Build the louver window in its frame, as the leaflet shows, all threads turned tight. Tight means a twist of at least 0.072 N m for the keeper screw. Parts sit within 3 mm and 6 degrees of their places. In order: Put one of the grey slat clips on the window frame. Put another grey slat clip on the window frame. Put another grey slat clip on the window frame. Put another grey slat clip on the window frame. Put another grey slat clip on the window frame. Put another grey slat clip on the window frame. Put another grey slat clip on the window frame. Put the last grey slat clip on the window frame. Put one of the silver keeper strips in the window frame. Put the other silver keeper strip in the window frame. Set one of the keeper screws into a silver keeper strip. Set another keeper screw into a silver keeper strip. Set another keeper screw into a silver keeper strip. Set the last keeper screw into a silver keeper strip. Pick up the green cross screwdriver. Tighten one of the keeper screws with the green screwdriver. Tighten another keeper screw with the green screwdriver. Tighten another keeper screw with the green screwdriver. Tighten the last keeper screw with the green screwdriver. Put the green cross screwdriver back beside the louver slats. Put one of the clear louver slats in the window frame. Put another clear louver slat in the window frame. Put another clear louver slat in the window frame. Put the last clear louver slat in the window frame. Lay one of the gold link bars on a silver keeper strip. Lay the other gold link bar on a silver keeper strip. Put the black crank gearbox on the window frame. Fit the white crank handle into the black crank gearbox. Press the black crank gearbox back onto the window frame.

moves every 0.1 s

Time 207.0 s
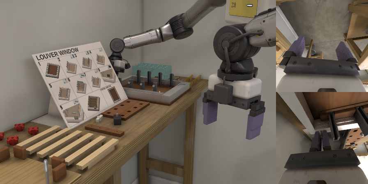C516 R463599625485594470588499453008e549533644 L546567409500600500566500425094e603485363

R500502501
hold
R500501500
R500502500
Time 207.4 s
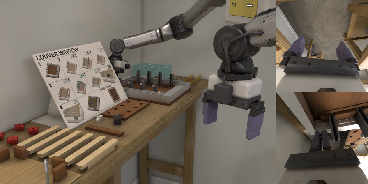C516 R463600625485594470588499453008e549533644 L546567409500600500566500425094e603485363

hold
hold
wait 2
R500501500
hold
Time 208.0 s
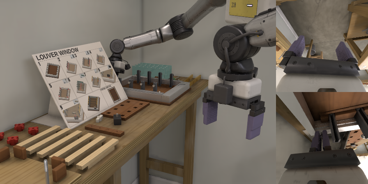C516 R463600625485594470588499453008e549533644 L546567409500600500566500425094e603485363

R500502500
hold
R499502500
hold
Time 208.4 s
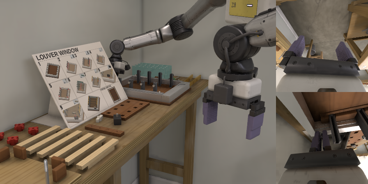C516 R463601625485594470588499453008e548534643 L546567409500600500566500425094e603485363

hold
R500500500
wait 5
R500500500500500500506
hold
hold
hold
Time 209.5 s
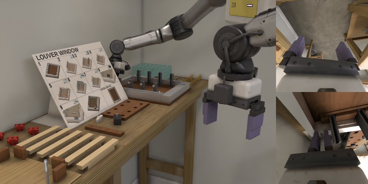C516 R463601625485594470588499453014e548534643 L546567409500600500566500425094e603485363

hold
hold
R500493499
R500484499
R500472501
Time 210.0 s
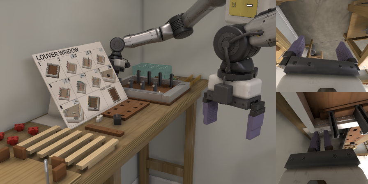C516 R463597625485594470588499453014e549532645 L546567409500600500566500425094e603485363

R502466503500500500511
R515470511501500499500
R530480519503500498524
R541488525504500498500
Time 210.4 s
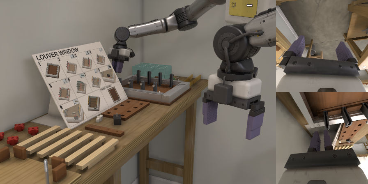C516 R472585631486595473588500453017e555524653 L546567409500600500566500425094e603485363

R544492527504500498531
R545495529504499498500
R545497530504499497500
R545499531504500497500
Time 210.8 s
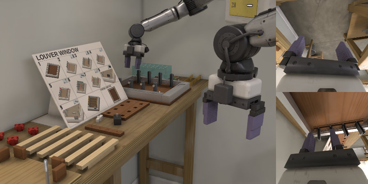C516 R491583643489597479589500453045e568506663 L546567409500600500566500425094e603485363

R544500530505500497500
R544501529505500497500
R544501529504500497500
R544501529504500497500
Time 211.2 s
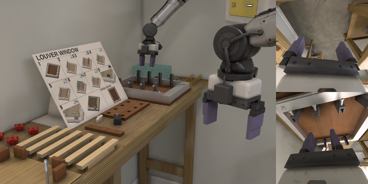C516 R507584654492599485588500453045e569481666 L546567409500600500566500425094e603485363

R545502529505500498500
R544503528504500498500
R542502528504500497500
R538501526504500497500
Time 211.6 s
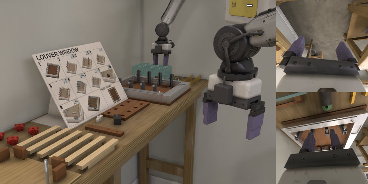C516 R528585668496600492588500453045e568468665 L546567409500600500566500425094e603485363

R534503523504499498500
R525513516
R515522510502500499500
R506526504
